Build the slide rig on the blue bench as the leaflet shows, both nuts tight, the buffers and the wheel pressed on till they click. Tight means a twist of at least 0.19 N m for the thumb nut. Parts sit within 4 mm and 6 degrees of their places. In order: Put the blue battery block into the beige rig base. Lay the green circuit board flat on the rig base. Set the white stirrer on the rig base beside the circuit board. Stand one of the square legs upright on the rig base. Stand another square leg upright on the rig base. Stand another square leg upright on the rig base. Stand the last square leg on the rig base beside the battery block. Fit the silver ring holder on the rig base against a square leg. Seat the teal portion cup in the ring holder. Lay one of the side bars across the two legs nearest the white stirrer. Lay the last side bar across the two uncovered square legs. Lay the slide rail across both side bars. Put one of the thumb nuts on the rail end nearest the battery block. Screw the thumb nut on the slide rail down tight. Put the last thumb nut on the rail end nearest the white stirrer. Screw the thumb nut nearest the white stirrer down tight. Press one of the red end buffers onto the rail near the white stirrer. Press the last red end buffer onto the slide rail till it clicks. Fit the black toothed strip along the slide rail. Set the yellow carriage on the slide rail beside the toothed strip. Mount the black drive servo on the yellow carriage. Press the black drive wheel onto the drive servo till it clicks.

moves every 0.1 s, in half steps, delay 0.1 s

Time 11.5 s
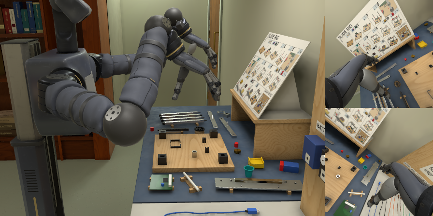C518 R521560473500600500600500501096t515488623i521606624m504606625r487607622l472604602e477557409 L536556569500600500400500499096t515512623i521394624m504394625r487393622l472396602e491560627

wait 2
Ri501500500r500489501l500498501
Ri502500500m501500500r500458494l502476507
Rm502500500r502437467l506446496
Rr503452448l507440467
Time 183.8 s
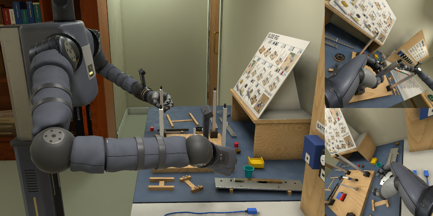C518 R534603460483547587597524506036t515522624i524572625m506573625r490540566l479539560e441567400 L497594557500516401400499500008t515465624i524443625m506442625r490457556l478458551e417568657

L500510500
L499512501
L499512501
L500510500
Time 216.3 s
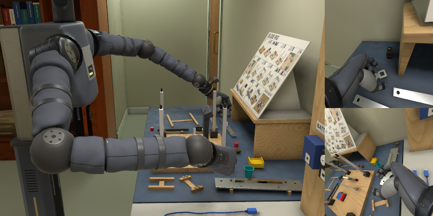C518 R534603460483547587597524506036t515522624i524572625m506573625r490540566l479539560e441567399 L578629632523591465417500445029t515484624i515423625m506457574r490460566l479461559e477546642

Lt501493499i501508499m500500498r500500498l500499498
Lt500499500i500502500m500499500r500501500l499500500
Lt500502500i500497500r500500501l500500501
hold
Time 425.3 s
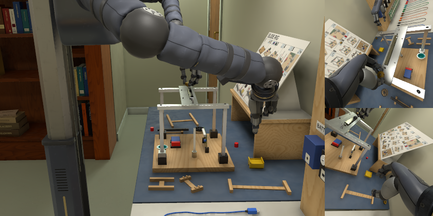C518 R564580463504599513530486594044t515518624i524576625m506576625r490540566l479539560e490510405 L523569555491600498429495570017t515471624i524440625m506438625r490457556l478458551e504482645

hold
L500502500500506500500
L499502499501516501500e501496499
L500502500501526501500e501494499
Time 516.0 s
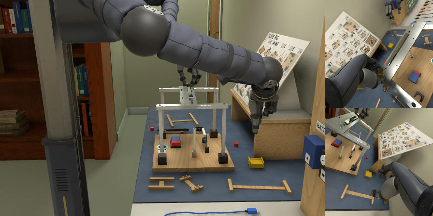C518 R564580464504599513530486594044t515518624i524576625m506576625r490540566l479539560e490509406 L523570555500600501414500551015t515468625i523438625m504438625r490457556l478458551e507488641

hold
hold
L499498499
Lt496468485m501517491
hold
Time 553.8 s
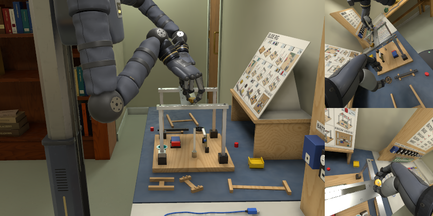C518 R522569499511599505577494436016t515531624i524560626m506563626r490543556l478542551e459560452 L520578594502599486485514598033t515477624i523430625m506429625r490460566l478461559e469486663

Rt501509498i499496499m500494498
Rt500503499i500499499m500498499
Rt500499500i500501500m500501500
Rt500498500i500502500m500502500
Rt500497500i500503500m500503500
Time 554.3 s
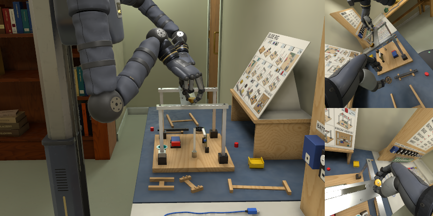C518 R522569499511599505577494436019t515529624i524561626m506564626r490543556l478542551e459560452 L520578594502599486485514598033t515477624i523430625m506429625r490460566l478461559e469486663

Rt500496500i500505500m500504500
Rt500495500i500508500m500505500r500499502l500500503
Rt500497500i499506500m500503500r500498506l501498505
Rr500499504l501498506
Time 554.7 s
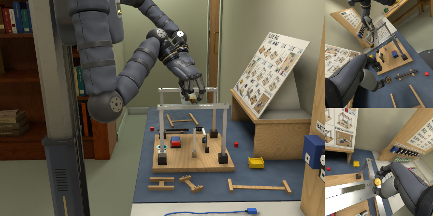C518 R522569499511599505577494437030t515524624i524568626m506570626r490542557l478542553e459560452 L520578594502599486485514598033t515477624i523430625m506429625r490460566l478461559e469486663

Rr500497504
R501498501499500501500r500498504e492506517
R504490501496500513500l500500502e466518578
R503488500492496523500e451518620
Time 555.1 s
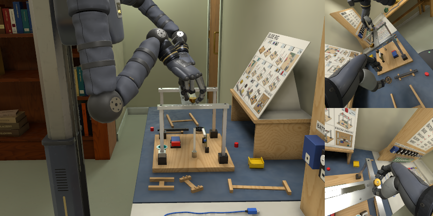C518 R522569499510599504577495437031t515523624i524570626m506570626r490539564l478540558e456562459 L520578594502599486485514598033t515477624i523430625m506429625r490460566l478461559e469486663

R500492500492482517500r500501501e464508566
R500498500494460506500r500501501l501499501
R501500496499436499500r500501501
R500500494501420499500
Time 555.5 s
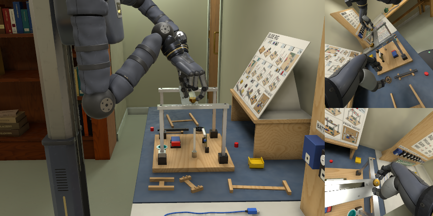C518 R522567500499600499589500455032t515523624i523570626m506570626r490540565l479539560e451562461 L520578594502599486485514598033t515477624i523430625m506429625r490460566l478461559e469486663

R499500496500414500500
R500498500500412500500
R500498503503412500500e521458387
R499498501503412500500
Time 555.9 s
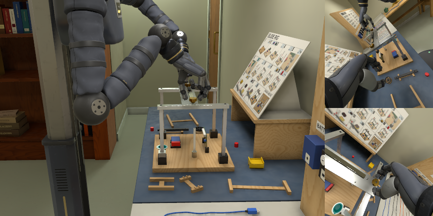C518 R522567499500600499598500518032t515523624i523570626m506570626r490540566l479539560e453556439 L520578594502599486485514598033t515477624i523430625m506429625r490460566l478461559e469486663

R500500497501412501500
R501500496501412501500
R501498499503412500500
R500498500503412500500
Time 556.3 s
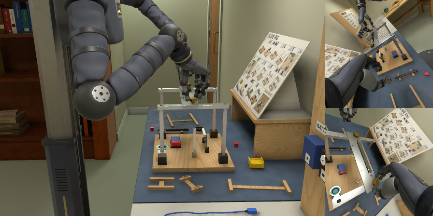C518 R522567499500600498567501575032t515523624i523570626m506570626r490540566l479539560e463544420 L520578594502599486485514598033t515477624i523430625m506429625r490460566l478461559e469486663

R499498501501412501500e555462472
R500498503501412501500e559476494
R500500503501412501500e564482509
R500500500501412501500e567486520
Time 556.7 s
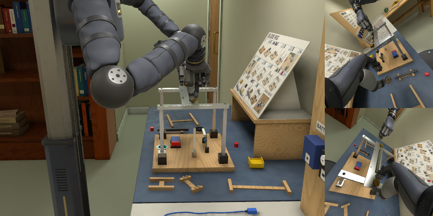C518 R522567499501600499507501600032t515523624i523570626m506570626r490540566l479539560e475537418 L520578594502599486485514598033t515477624i523430625m506429625r490460566l478461559e469486663

R500500500501412501500e568492530
R500500500501412501500
R499498501500412500500
R499498501499416501500
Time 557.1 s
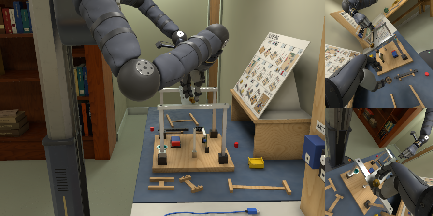C518 R522567499501600500451500587032t515523624i523570626m506570626r490540566l479539560e486536423 L520578594502599486485514598033t515477624i523430625m506429625r490460566l478461559e469486663

R501498501499432501500e560474527
R500500500500454500500e548464508
R500504497500476500500e527472498
R500508497e511486497
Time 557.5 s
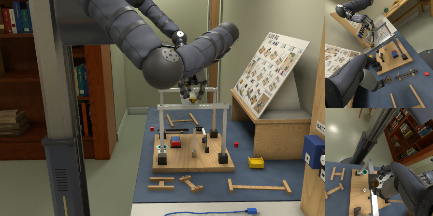C518 R522567499501600500413500550032t515523624i523570626m506570626r490540566l479539560e500529428 L520578594502599486485514598033t515477624i523430625m506429625r490460566l478461559e469486663

R500508500e503494497
R500506500
hold
hold
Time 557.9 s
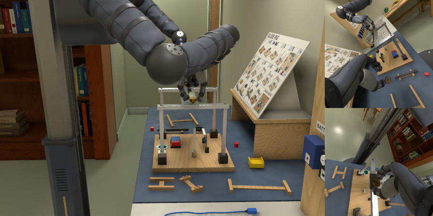C518 R522569499500600500413500549032t515523624i523570626m506570626r490540566l479539560e500529428 L520578594502599486485514598033t515477624i523430625m506429625r490460566l478461559e469486663

Rt500505500i500494500m500494500
R500500500
Rt500505500i500494500m500494500
Rt500504500i500494500m500494500
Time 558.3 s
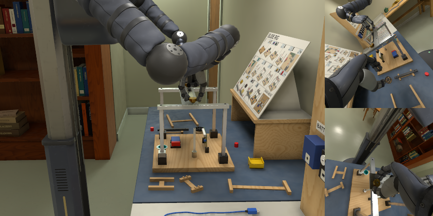C518 R522569499500600500413500549022t515527624i524565626m506565626r490540566l479539560e500529428 L520578594502599486485514598033t515477624i523430625m506429625r490460566l478461559e469486663

Rt500499500i500494500m500494500
Rt500503499i500498499m500498499
Rt501509498i499498499m500498498r500500499l500500498
Rt501515496i499496498m500497497r500500497l500500497
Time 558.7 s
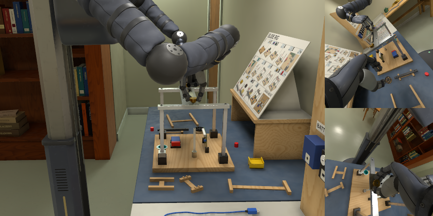C518 R522569499500600500413500549019t515527624i524562626m506562626r490540565l479539559e500529428 L520578594502599486485514598033t515477624i523430625m506429625r490460566l478461559e469486663

Rt501514496i499494498m500494497l501500497
Ri499493498r500500497l501501497
Rm499493498r500500497
Rl500500498
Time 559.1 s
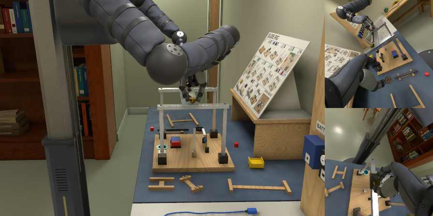C518 R522569499500600500413500549018t515529624i524562626m506562625r490540561l479540555e500529428 L520578594502599486485514598033t515477624i523430625m506429625r490460566l478461559e469486663

Rr500500497l500500498
R500500500500504500500
R500500500500516500500i499493498r500501497l500501498
R499500499500532500500
R499500499500550500500
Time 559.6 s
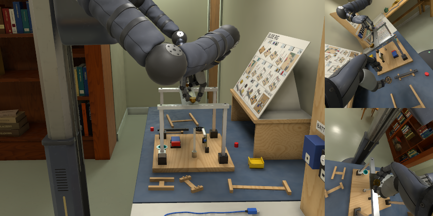C518 R522569499500600500417500556018t515529624i524562626m506562626r490541558l479540553e498529426 L520578594502599486485514598033t515477624i523430625m506429625r490460566l478461559e469486663

R499500499500562500500t502513497r499501499l500501499
R499500499500568500500
R499500499500570500500
R500500500501568499500r500501499
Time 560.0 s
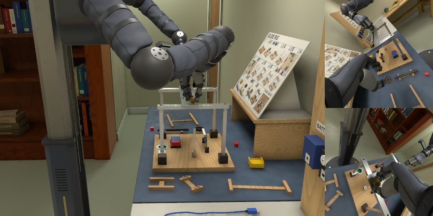C518 R522569499500600500452500588018t514529624i524561625m506562626r490542557l478541552e488530418 L520578594502599486485514598033t515477624i523430625m506429625r490460566l478461559e469486663

R500500500501568499500
R500500500500570500500
R499500499500570500500
R499502499500568500500
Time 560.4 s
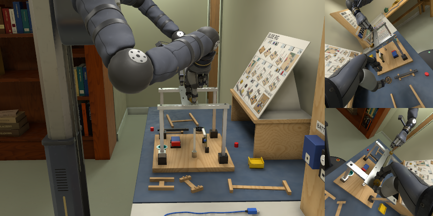C518 R522569499500600500502500600018t514529624i524561625m506562626r490542556l478542551e477529411 L520578594502599486485514598033t515477624i523430625m506429625r490460566l478461559e469486663

R500502500500568500500
R499502501500568500500
R500502500500570500500
R500502500500570500500e461546529
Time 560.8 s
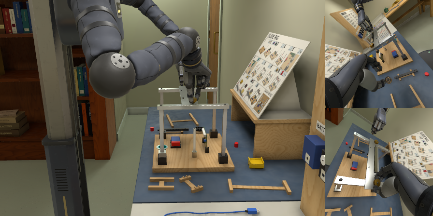C518 R522569499500600500551500586018t514529624i524561625m506562626r490542556l478542551e469533411 L520578594502599486485514598033t515477624i523430625m506429625r490460566l478461559e469486663

R500502500499570499500
R500502500497570500500
R500502500499570501500
R500502500499568501500
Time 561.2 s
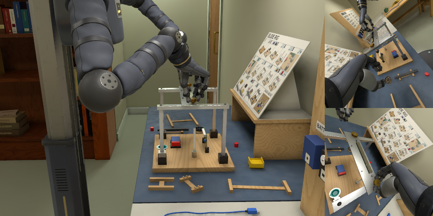C518 R522569499500600500588500548018t514529624i524561625m506562626r490542556l478542551e462545422 L520578594502599486485514598033t515477624i523430625m506429625r490460566l478461559e469486663

R499502499499568501500
R499502499499570501500
R499500501499570501500
R499500501497568500500
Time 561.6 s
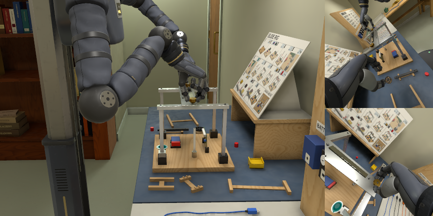C518 R522569499500600501600500498018t515529624i524561625m506562626r490542556l478542551e458556439 L520578594502599486485514598033t515477624i523430625m506429625r490460566l478461559e469486663

R499502501497566500500
R499502501499554501500e494522581
R500502500499536501500e488516567
R500502500499518501500e491508538
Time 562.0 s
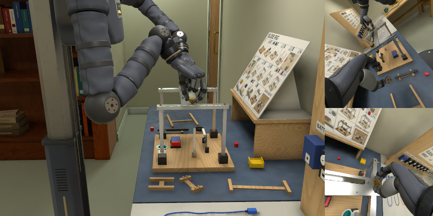C518 R522569499500600501590500455018t515529624i524561625m506562626r490542556l478542551e456561456 L520578594502599486485514598033t515477624i523430625m506429625r490460566l478461559e469486663

Rt503511497i499494498r500501499l500500499
Rt503510498i499495499m500495498
hold
Rt501507499i499497499m500497499
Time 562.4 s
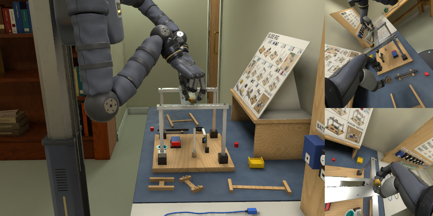C518 R522569499500600500587500451018t516529624i524561626m506562626r490543555l478542551e456561458 L520578594502599486485514598033t515477624i523430625m506429625r490460566l478461559e469486663

Rt500502500i500499500m500499500
Rt500499500i500501500m500501500
Rt500498500i500502500m500502500
Rt500497500i500503500m500504500
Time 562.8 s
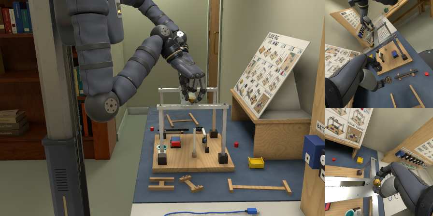C518 R522569499500600500587500451021t515527625i524563626m506563626r490543555l478542550e456561458 L520578594502599486485514598033t515477624i523430625m506429625r490460566l478461559e469486663

Rt500496500i500505500m500505500r500499501l500500501
Ri500506500m500506500r500498504l500499503
Rt500499500l501497504
Rr500499506l501499504
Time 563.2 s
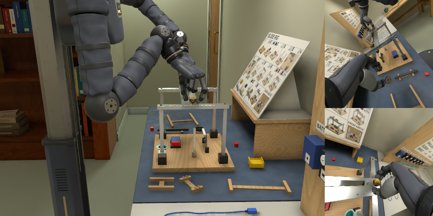C518 R522569499500600500587500451031t515523625i524569626m506570626r490541559l478540553e456561458 L520578594502599486485514598033t515477624i523430625m506429625r490460566l478461559e469486663

Rl501500502
R500498500l500500502
R500492500r500500502
R500486500500496500500r500500502l500500502
